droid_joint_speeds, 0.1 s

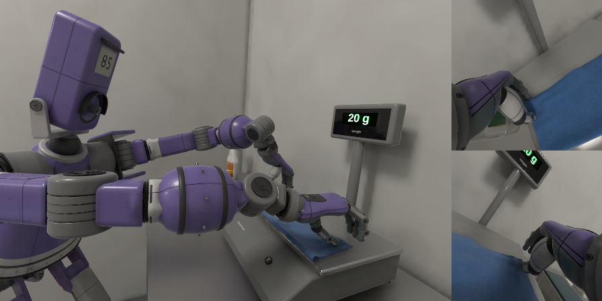R joints 125 -7 -98 36 -126 21 -132, 785 154 1045, 53 28 -80, 71 37 60, 27, tips 15 26 124, 21 68 125, 4 68 125, -12 68 122. L joints 138 50 -94 79 73 -93 71, 612 333 1039, -12 -12 -98, -71 -68 17, 34, tips 15 -22 125, 21 -71 126, 4 -72 125, -13 -72 122. Torso joints 365. Camera 713 -319 1290, -40 90 -17, 91 41 4

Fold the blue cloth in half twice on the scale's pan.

[-0.06, 0.05, 0.09, 0.11, -0.62, -0.06, 0.46, 0.72, 0.000, 0.000, 0.000, 0.000, 0.000, 0.000, 0.000, 0.000, 0.000, 0.000, 0.000, 0.000, 0.00, -0.05, 0.02, -0.16, 0.00, 0.01, -0.10, 0.64, 0.000, 0.000, 0.000, 0.000, 0.000, 0.000, 0.000, 0.000, 0.000, 0.000, 0.000, 0.000, 0.000]
